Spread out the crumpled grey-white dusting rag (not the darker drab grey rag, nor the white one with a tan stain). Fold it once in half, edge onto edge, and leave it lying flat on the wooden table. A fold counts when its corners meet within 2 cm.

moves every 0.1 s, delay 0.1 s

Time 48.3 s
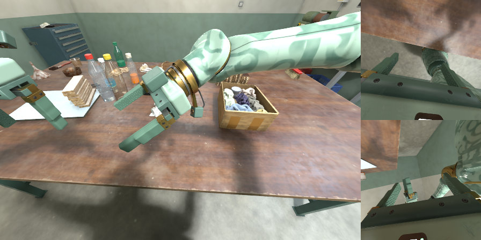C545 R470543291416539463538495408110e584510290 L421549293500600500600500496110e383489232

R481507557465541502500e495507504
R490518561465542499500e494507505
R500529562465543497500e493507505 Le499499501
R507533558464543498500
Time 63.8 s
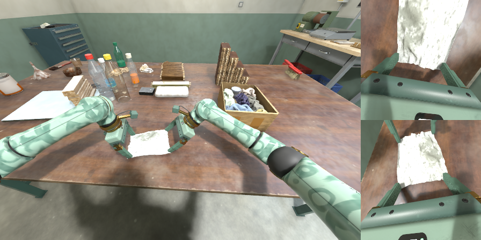C545 R487614332431571486480500598109e575581288 L446615325521598504517500401108e384571272

L499492499
L500481499499501501490
R502504500500500499500 L512477502500501501475
L527481504500500500460
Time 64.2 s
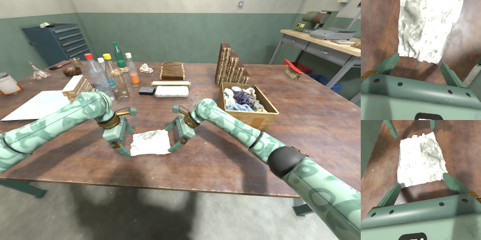C545 R487614332431571486480500598109e575581288 L447610325520598503516500401091e383568273

L537490506500500500464
L543498506500500500460
L544504506500500500466
L539507506
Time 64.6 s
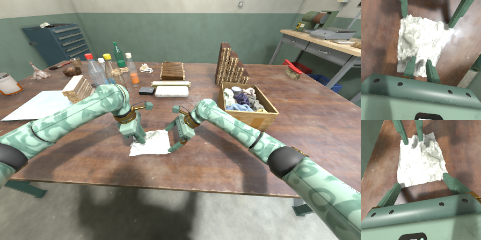C545 R487614332431571486480500598109e575581288 L463607327520598503516500401015e393568283

L525515504
L510521502500500499531e510517498
L499516500
L495507499500499500540
